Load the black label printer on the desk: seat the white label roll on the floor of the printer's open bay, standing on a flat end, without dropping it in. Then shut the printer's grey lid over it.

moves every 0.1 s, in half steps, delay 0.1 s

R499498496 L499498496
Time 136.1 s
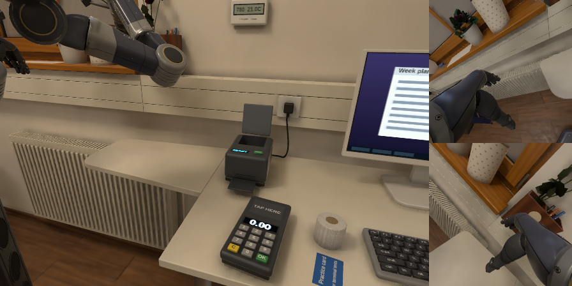C522 R418509497495600505498495600096t515488623i521606624m504606625r487607622l472604602e467512434 L332522465505600505500505400096t515512623i521394624m504394625r487393622l472396602e369517392

Rm500498500
Ri498500500m500481499r500489501l500498501
Ri496500500m500456485r500458494l502476507
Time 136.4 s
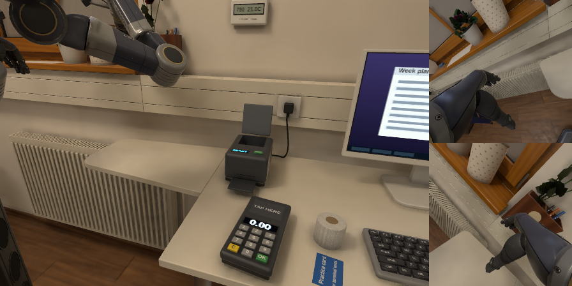C522 R418509497495600505498495600096t515488623i521606624m504605625r487606622l472604602e467512434 L332522465505600505500505400096t515512623i521394624m504394625r487393622l472396602e369517392

Ri495500500m502445462r502436467l506446496
Rm502458456r503449447l507439468
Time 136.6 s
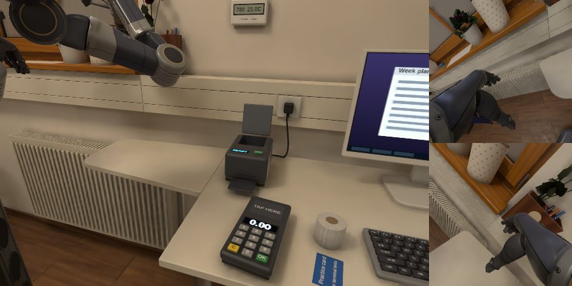C522 R418509497495600505498495600086t515488623i518605624m504573618r487578620l473590608e467512434 L332522465505600505500505400096t515512623i521394624m504394625r487393622l472396602e369517392

Ri498500500m502482468r502476456l504462454
Rl502488463
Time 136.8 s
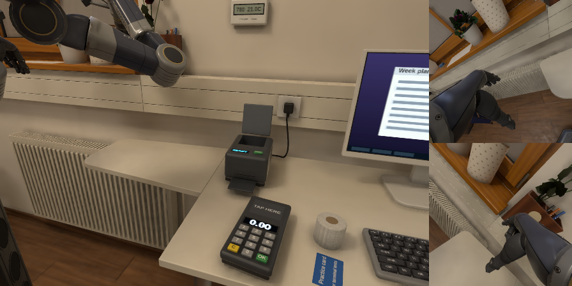C522 R418509497495600505498495600072t515488623i516604624m506545585r490540581l478542587e467512434 L332522465505600505500505400096t515512623i521394624m504394625r487393622l472396602e369517392

Rm500499494l500500483
Rt500501500i500499500m500500496r500501495l501500494
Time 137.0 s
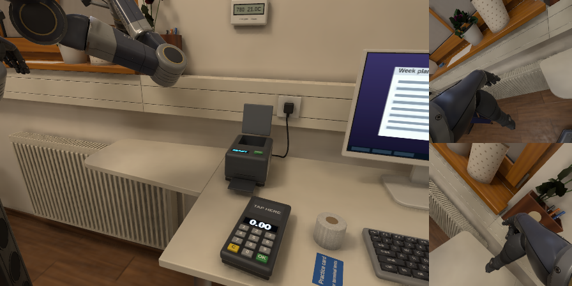C522 R418509497495600505498495600072t515488623i516605624m506544578r490539571l478539563e467512434 L332522465505600505500505400096t515512623i521394624m504394625r487393622l472396602e369517392

R516500491502504499500t500503501i500497501
R540500482502508499500t500511503i500490503m500500497r500500496l501501498
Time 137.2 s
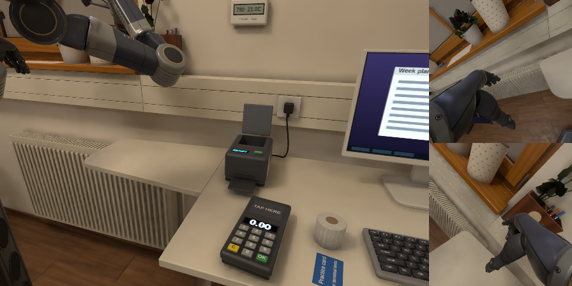C522 R419509497495600505498495600070t515489623i516604624m506544575r490540568l479539560e467512434 L332522465505600505500505400096t515512623i521394624m504394625r487393622l472396602e369517392

R566500468504514499500t500501500i499500500m500500499r500500499l500501500
R584502458505518496500
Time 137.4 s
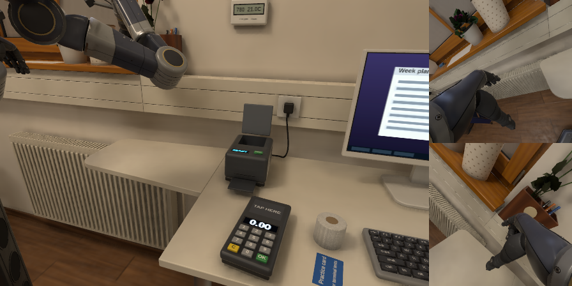C522 R424509495495600506502494600063t515494625i516599626m506544574r490540566l479539559e468514430 L332522465505600505500505400096t515512623i521394624m504394625r487393622l472396602e369517392

R591502454507522494500l500500501e508526421
R592502452508526493500i500503499e492540438
